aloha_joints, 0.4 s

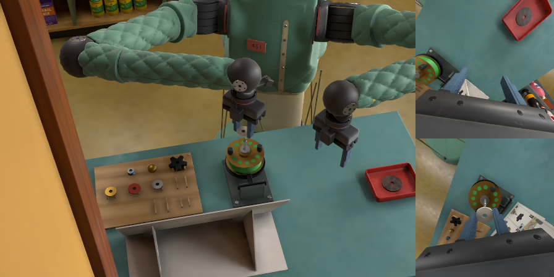R joints 110 34 -85 113 -69 98 -70, 628 -30 196, 0 0 -100, 47 88 0, 34. L joints 127 48 -109 110 116 -91 20, 689 213 203, 0 0 -100, 61 79 0, 75. Torso joints 454. Camera 1808 105 1514, -65 -13 -75, -16 99 -4
[2.220, 0.834, -1.894, 1.918, 2.020, -1.587, 0.357, 0.69, 1.918, 0.592, -1.481, 1.975, -1.199, 1.710, -1.226, 0.31, 0.454]

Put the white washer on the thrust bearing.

[2.218, 0.834, -1.895, 1.921, 2.017, -1.584, 0.358, 0.69, 1.893, 0.589, -1.500, 2.005, -1.228, 1.680, -1.178, 0.27, 0.457]
